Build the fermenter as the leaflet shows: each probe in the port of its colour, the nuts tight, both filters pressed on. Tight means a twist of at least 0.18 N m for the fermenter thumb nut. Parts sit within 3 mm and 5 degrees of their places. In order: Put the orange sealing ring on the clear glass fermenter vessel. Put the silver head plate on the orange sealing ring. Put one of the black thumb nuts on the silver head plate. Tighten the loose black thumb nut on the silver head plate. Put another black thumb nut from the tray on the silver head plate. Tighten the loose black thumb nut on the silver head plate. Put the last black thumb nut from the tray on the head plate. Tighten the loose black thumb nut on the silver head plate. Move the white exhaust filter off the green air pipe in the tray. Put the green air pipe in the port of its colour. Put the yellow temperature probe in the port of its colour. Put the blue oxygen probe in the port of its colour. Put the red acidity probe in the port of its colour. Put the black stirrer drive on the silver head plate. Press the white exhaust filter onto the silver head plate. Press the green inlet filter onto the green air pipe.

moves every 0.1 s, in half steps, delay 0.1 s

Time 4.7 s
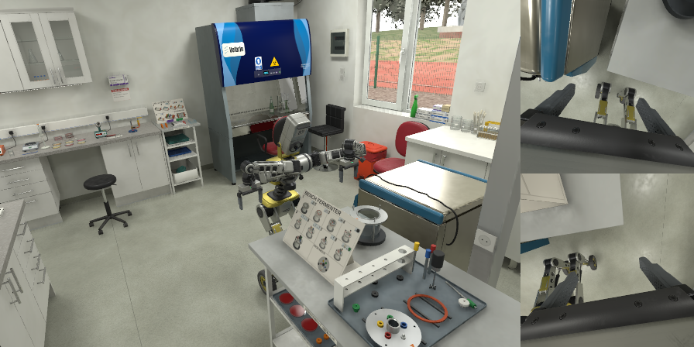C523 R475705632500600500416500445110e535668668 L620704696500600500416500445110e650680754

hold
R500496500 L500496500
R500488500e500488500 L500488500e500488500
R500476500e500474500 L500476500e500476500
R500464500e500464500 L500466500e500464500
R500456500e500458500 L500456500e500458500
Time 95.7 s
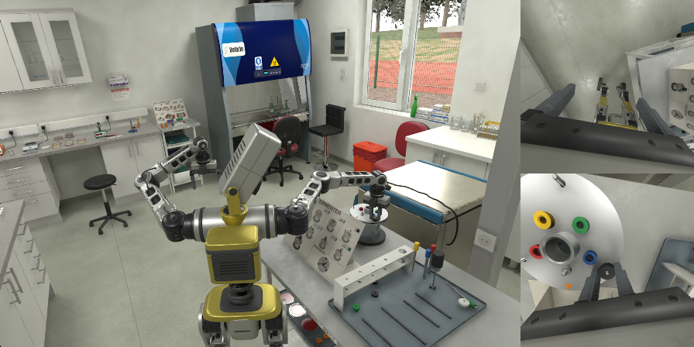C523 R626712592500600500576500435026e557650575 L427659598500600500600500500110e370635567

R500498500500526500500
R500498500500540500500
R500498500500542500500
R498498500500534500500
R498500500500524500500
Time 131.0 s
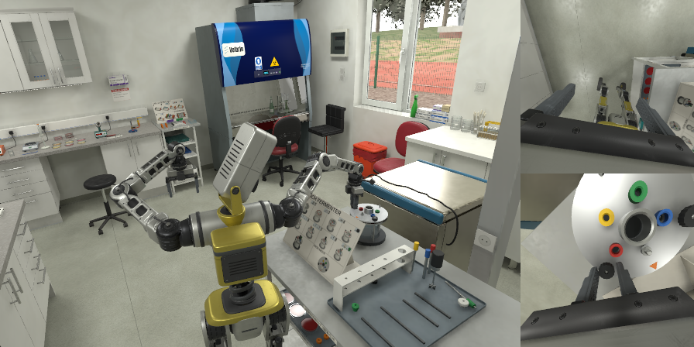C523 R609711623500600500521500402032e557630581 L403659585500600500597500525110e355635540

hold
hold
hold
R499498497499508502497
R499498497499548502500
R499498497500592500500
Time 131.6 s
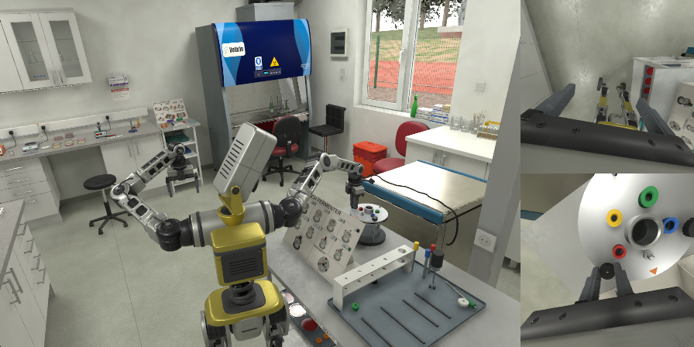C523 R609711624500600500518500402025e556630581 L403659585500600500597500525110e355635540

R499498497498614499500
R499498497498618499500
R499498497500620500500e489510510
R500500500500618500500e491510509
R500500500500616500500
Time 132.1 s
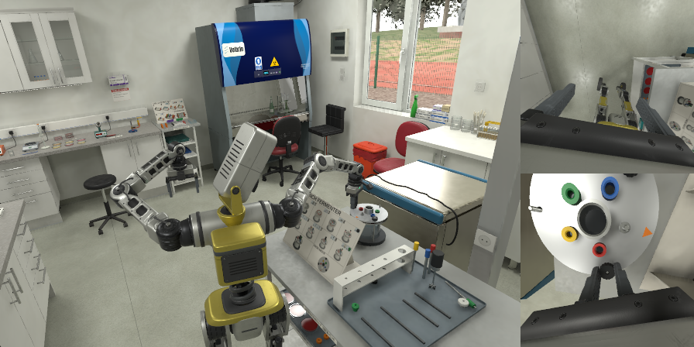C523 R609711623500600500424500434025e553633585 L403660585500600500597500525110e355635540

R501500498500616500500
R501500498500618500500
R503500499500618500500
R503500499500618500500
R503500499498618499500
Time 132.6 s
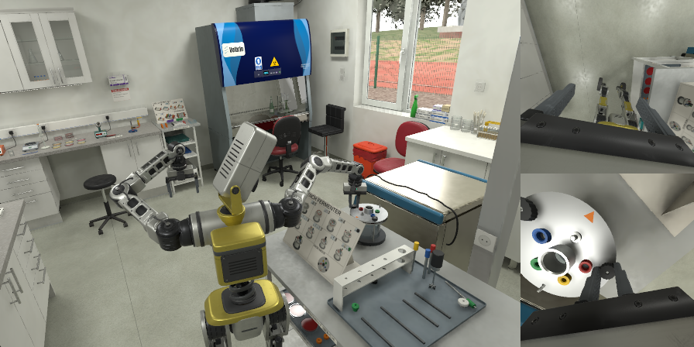C523 R609711623500600500406500535025e549636588 L403659585500600500597500525110e355635540

R503500499498616499500
R503500499500616500500
R503500499500618500500
R504500497498618499500
R504500497498618499500
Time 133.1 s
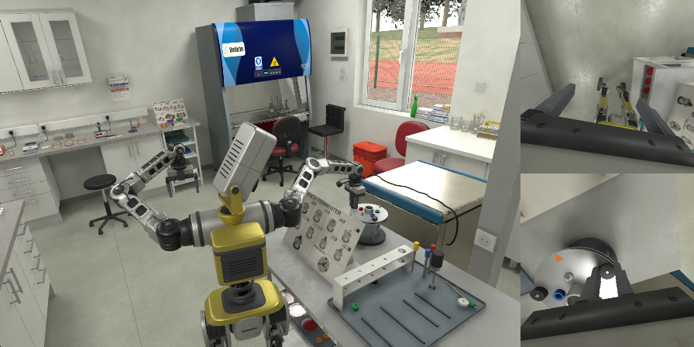C523 R609711623499600500486500599025e547640590 L403659585500600500597500525110e355635540

R504500497498618499500
R504500497498616499500
R504502497498616499500e497506501
R504502497498618499500
R502500496498610499500
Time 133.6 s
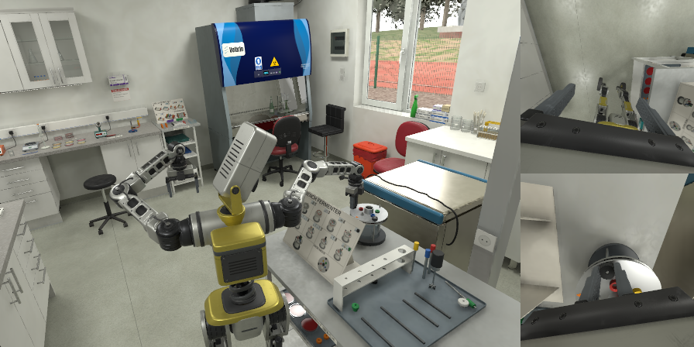C523 R609711624500600501580500560025e546643590 L403659585500600500597500525110e355635540

R502500496498570499500
hold
R502500496500504500500
hold
R502500496498500499507
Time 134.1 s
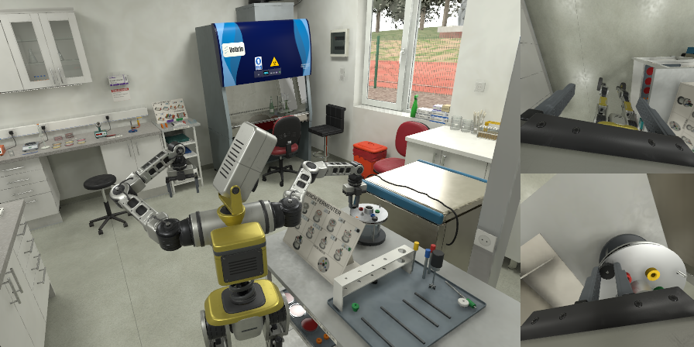C523 R609711624500600501597500523025e546644591 L403659585500600500597500525110e355635540

hold
hold
hold
R500500500500492500500
R500496500500452500500
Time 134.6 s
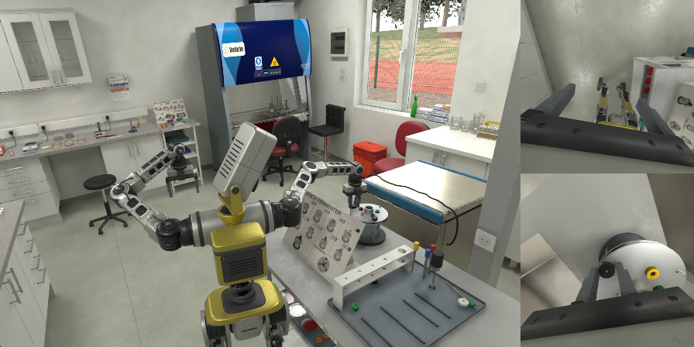C523 R609711623500600500597500524032e546644591 L403659585500600500597500525110e355635540

R500490500500410500500
R500492500500388500500
R499496502500384500500
R500500500500382500500
R500500500500382500500
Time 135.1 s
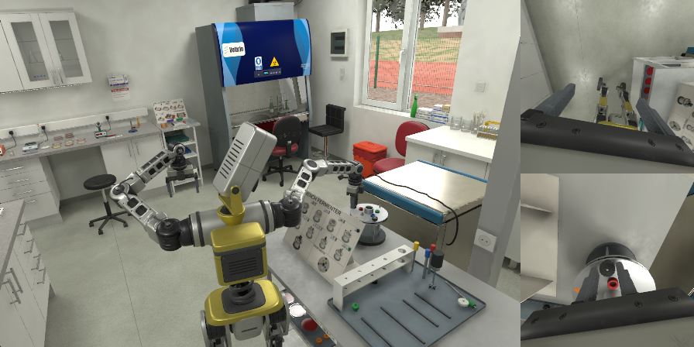C523 R609710623500600500536500593032e546641590 L403659585500600500597500525110e355635540

R500500500500382500500
R500498500500382500500e511482492
R500498500500384500500e511480490
R500500500500384500500
R500500500500384500500
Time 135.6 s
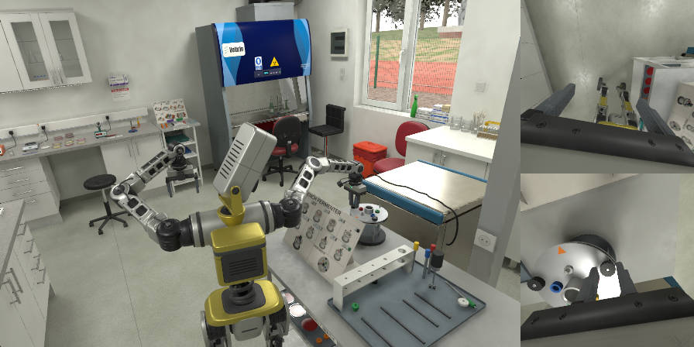C523 R609710623500600500436500576032e549637588 L403659585500600500597500525110e355635540

R500500500500382500500
R500500500500382500500
R500500500500384500500
R500500500500384500500
R500500500500382500500
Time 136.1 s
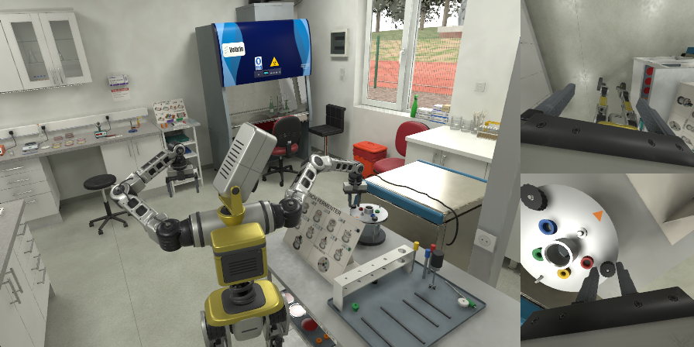C523 R609710623500600500402500480032e551634586 L403659585500600500597500525110e355635540

R498500499500382500500
R500500500500384500500
R500500500500384500500e518484484
R500500500500384500500
R500504500500382500500
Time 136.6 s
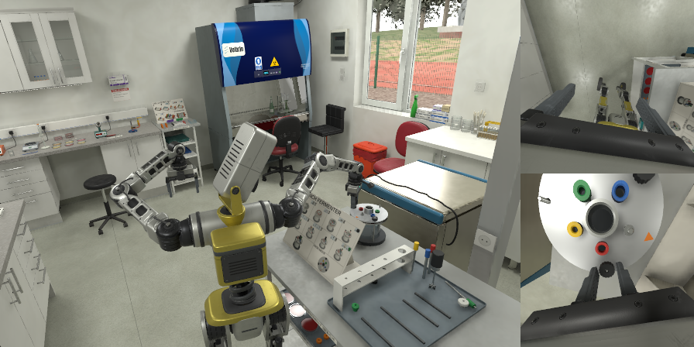C523 R609710623500600500471500404032e555630583 L403659585500600500597500525110e355635540

R501510498500390500500
R500508500500430500500
R500502500500474500491
hold
hold
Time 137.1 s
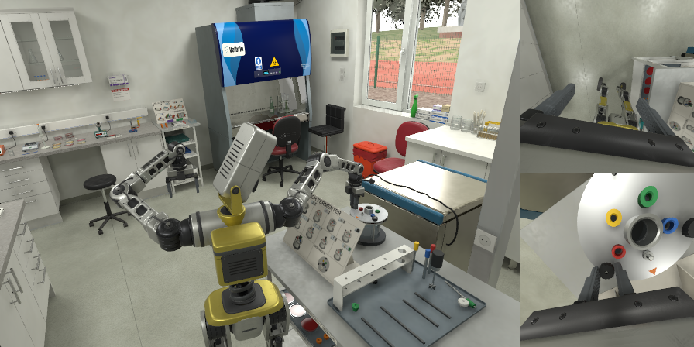C523 R609711624500600501523500403025e557629581 L403659585500600500597500525110e355635540

R499500497
R499500497498510499500
R499500497498548499497
R499500497499592502500
R499500497499614502500
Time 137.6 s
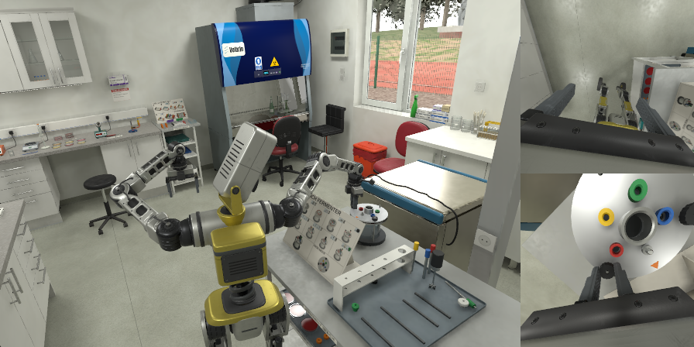C523 R609711624500600500490500401025e556630582 L403659585500600500597500525110e355635540

R499500497500618500500
R499500497498618499500
R499500497498618499500
R499500497500618500500
R499500497500618500500
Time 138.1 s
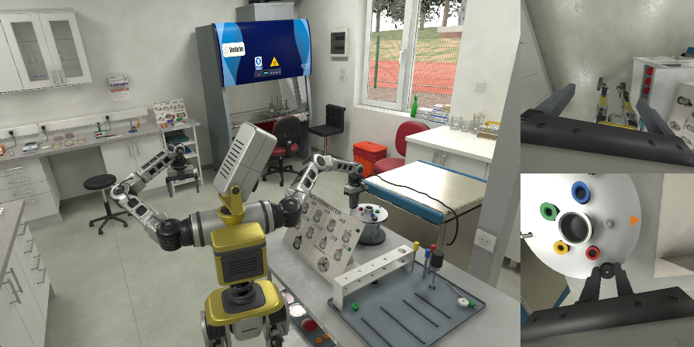C523 R609711623500600500408500461025e551634586 L403659585500600500597500525110e355635540

R501500498500618500500
R501500498500616500500
R501500498500616500500
R501500498499618502500e496510505
R501500498499618502500e496510505
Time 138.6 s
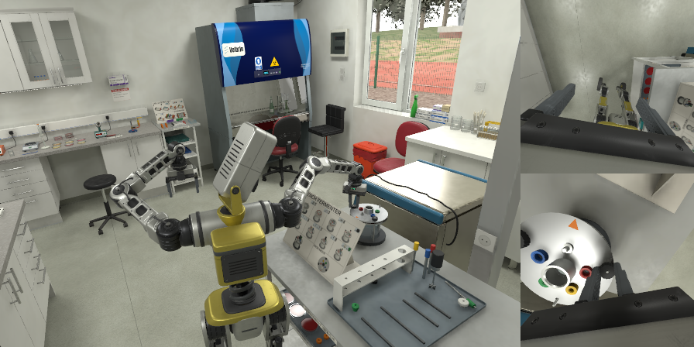C523 R609711623500600500422500562025e549637588 L403659585500600500597500525110e355635540

R501500498498618499500e493512506
R501500498498616499500
R501500498500616500500
R501500498500618500500
R501500498500618500500
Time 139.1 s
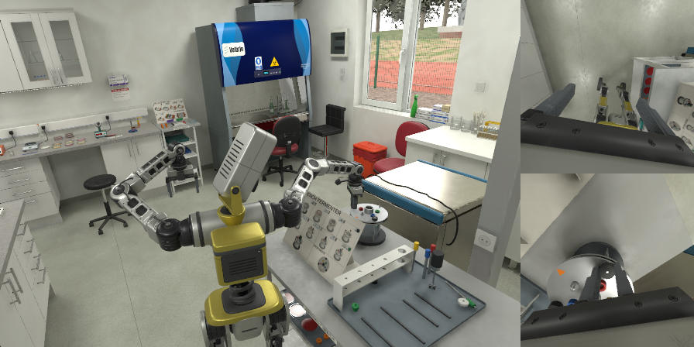C523 R609711624500600500517500598025e547640590 L403659585500600500597500525110e355635540

R502500496500618500500
R502500496500618500500
R502500496497616501500
R502500496497608501500
R502500496500570500500
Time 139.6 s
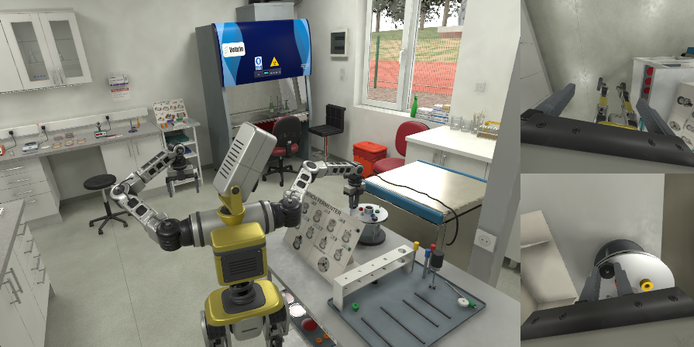C523 R609711624500600500594500534025e546644591 L403659585500600500597500525110e355635540

R502500496500528500500
hold
hold
R502500496498500499507
hold
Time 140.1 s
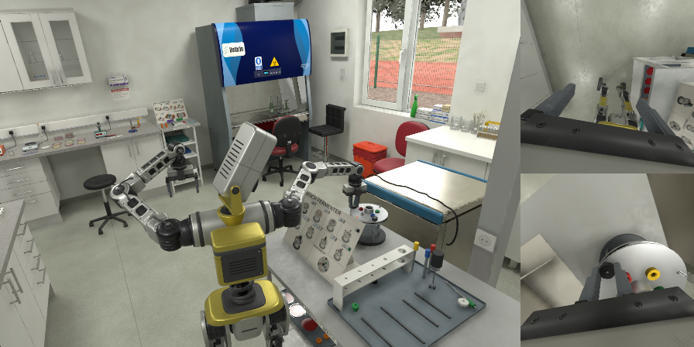C523 R609711623500600500598500522032e546644591 L403659585500600500597500525110e355635540

hold
R500502500500498500500
R499500502500490500500
R499494502500452500500
R500490500500410500500
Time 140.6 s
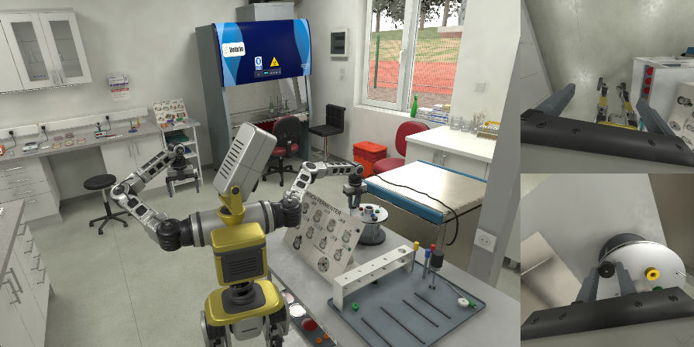C523 R609711623500600500593500536032e546644591 L403659585500600500597500525110e355635540

R500492500500388500500
R500496500500382500500e507482494
R499500502500382500500e508482493
R500500500500384500500
R500498500500384500500
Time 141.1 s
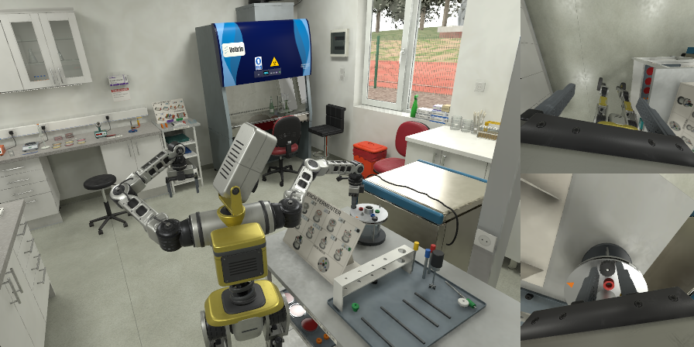C523 R609710623500600500516500599032e547640589 L403659585500600500597500525110e355635540

R500498500500382500500
R500500500500382500500
R500500500500382500500
R501500498500384500500
R500500500500384500500
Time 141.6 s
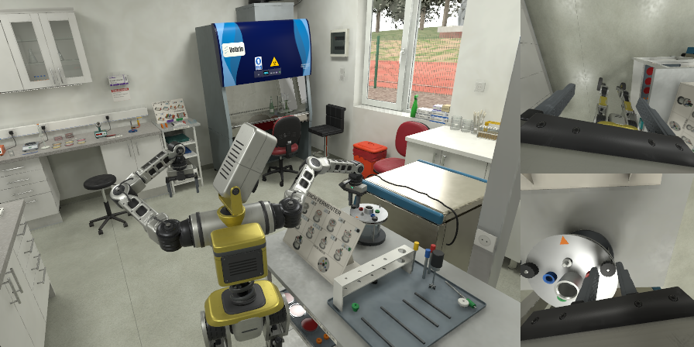C523 R609710623500600500421500561032e549637588 L403659585500600500597500525110e355635540

R498500499500384500500
R500500500500382500500e511480490
R500500500500382500500e515482487
R502500501500384500500e515484487
R500500500500384500500
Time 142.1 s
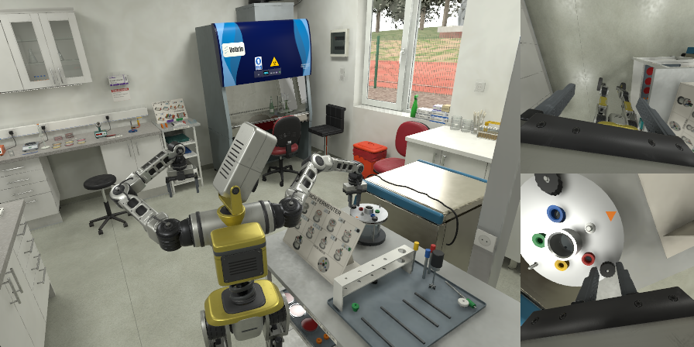C523 R609710623500600500409500460032e552633585 L403660585500600500597500525110e355635540

R499500502500382500500
R500502500500382500500
R500500500500384500500
R500504500500384500500
R500510500500392500500
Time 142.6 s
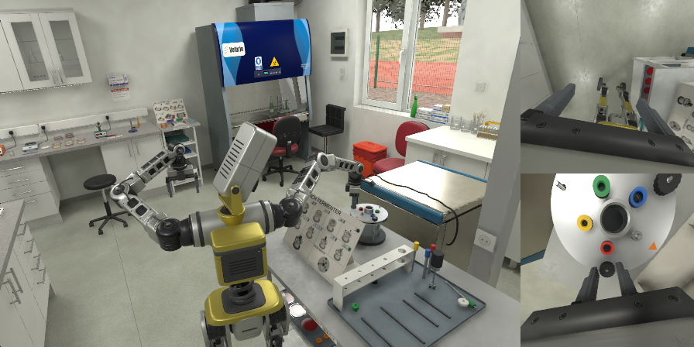C523 R609710623500600500492500400032e555630582 L403659585500600500597500525110e355635540

R500508500500430500500
R500504500500474500491
hold
R501500498499508502500
R501500498499548502500
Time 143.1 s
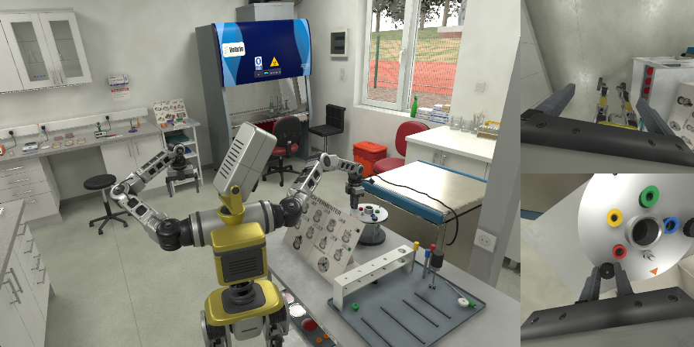C523 R609711624500600500521500402025e557630581 L403659585500600500597500525110e355635540

R499500497498592499497
R501500498498614499500
R501500498498616499500
R501500498500616500500
R501500498500618500500
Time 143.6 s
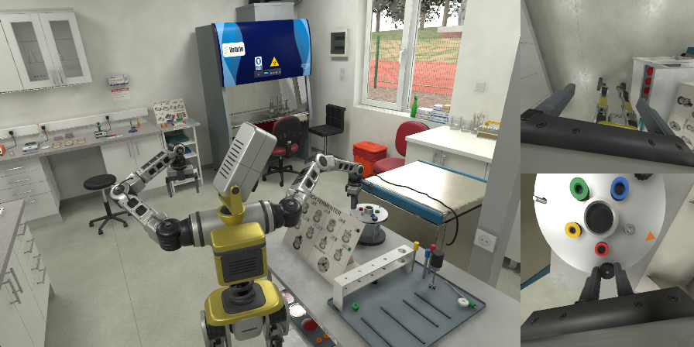C523 R609711623500600500432500426025e553633584 L403659585500600500597500525110e355635540

R501500498498618499500
R501502498498616499500
R501502498500616500500
R501502498500618500500
R501500498498618499500
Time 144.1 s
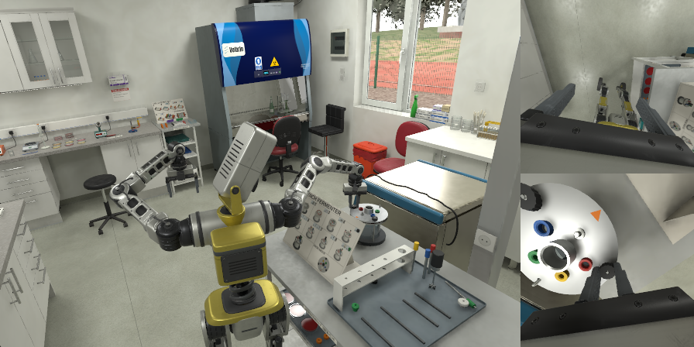C523 R609712623500600500403500524025e550636587 L403659585500600500597500525110e355635540

R501500498498618499500
R501500498498616499500e494510504
R501500498500616500500
R501500498500618500500
R504500497498618499500
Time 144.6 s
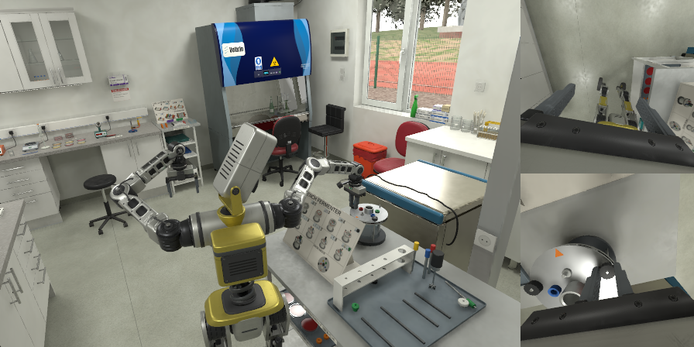C523 R609712623500600501475499597025e548639589 L403659585500600500597500525110e355635540

R502500496498618499500
R502500496498618499500
R502500496500618500500
R502500496500616500500
R502500496498616499500
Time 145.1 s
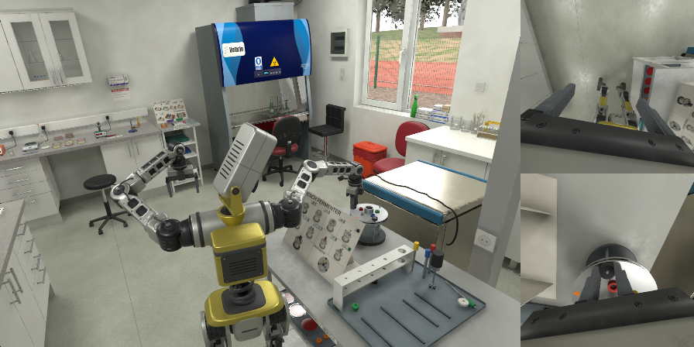C523 R609712624500600501573499569025e546643591 L403659585500600500597500525110e355635540

R502500496497610501500
R502500496500570500500
R502500496500528500500
hold
hold
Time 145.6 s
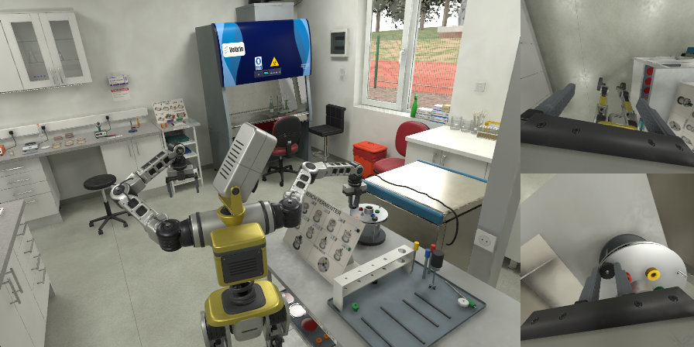C523 R609712624500600501598500522025e545645591 L403659585500600500597500525110e355635540

R502500496498498499507
hold
hold
hold
R500500500500492500500
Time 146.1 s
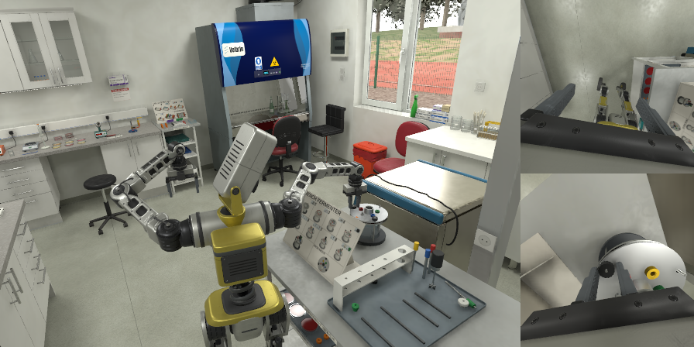C523 R609712623500600500597500522032e545645591 L403659585500600500597500525110e355635540

R500494500500452500500e504486497
R500490500499410502500
R499492502500388500500
R500496500500384500500
R500498500500382500500
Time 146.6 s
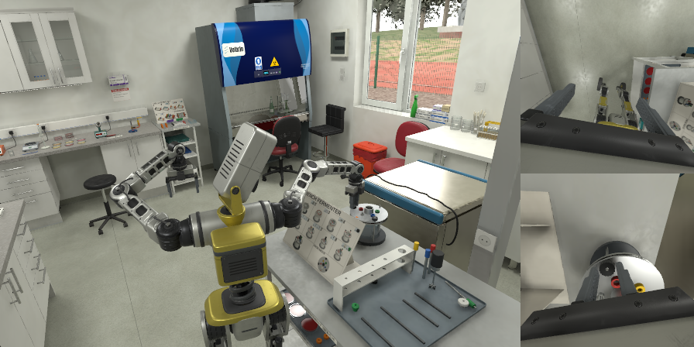C523 R609710623500600500555500583032e546642590 L403659585500600500597500525110e355635540

R500500500500382500500
R499500502500382500500
R499500502500384500500
R500500500500384500500e509482491
R501500498500382500500
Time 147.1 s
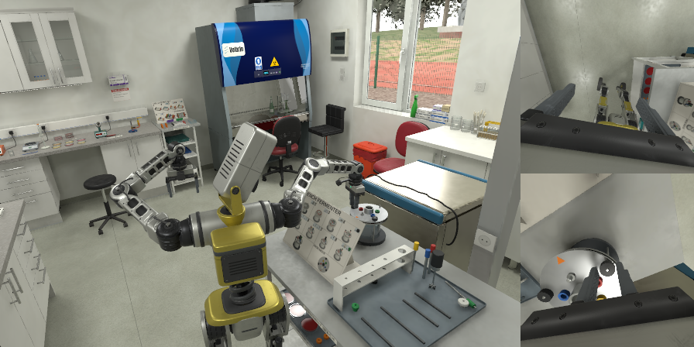C523 R609710623500600500453500588032e548638589 L403659585500600500597500525110e355635540

R500498500500382500500
R500498500500384500500
R500500500500384500500
R498500499500384500500
R498500499500382500500
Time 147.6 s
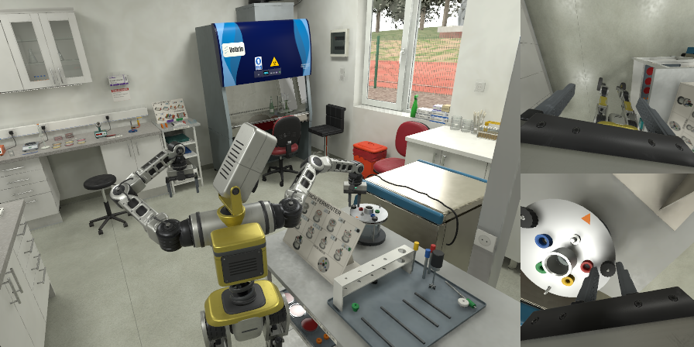C523 R609710623500600500400500501032e550635587 L403659585500600500597500525110e355635540

R500500500500382500500
R501500498500384500500
R500500500500384500500
R499500502500382500500
R500500500500382500500e521486483
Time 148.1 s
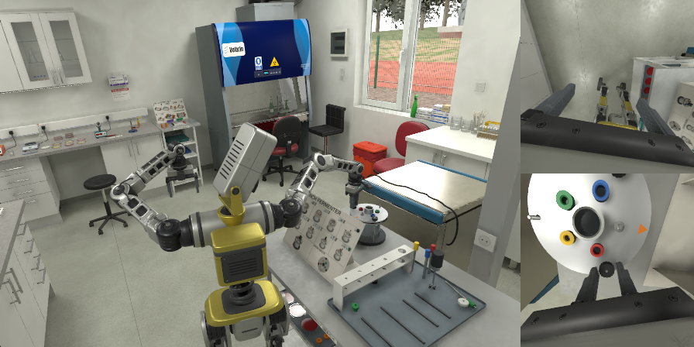C523 R609710623500600500451500413032e553631584 L403659585500600500597500525110e355635540

R502506501500384500500e524490483
R500512500500392500500
R500510500500430500500
R500504500500474500491
hold
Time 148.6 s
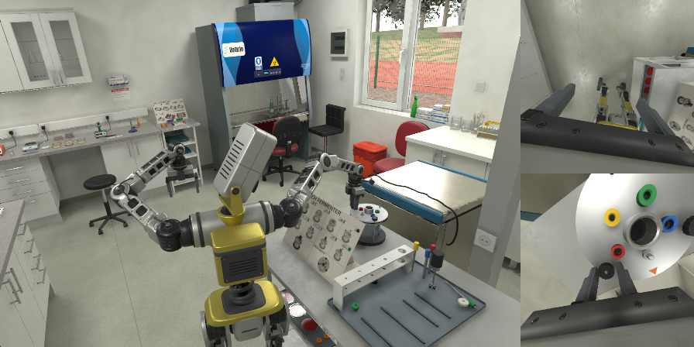C523 R609712624500600501523501403024e557630581 L403659585500600500597500525110e355635540

hold
hold
R501498498498508499497
R501500498497548501500
R501500498500592500500
R501500498500614500500
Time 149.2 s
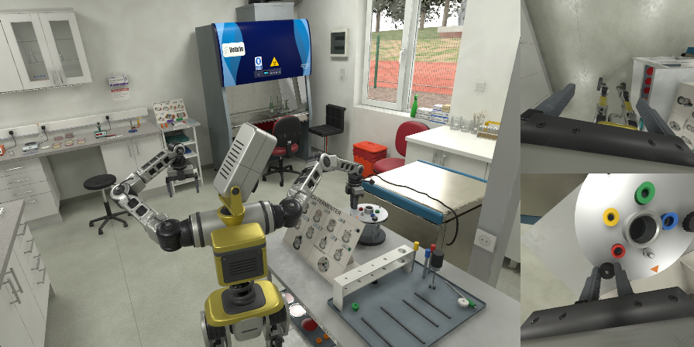C523 R609712624500600500500500400025e556631582 L403659585500600500597500525110e355635540

R501500498500618500500
R501500498498616499500
R501500498498616499500
R501498498500618500500
R501500498500618500500
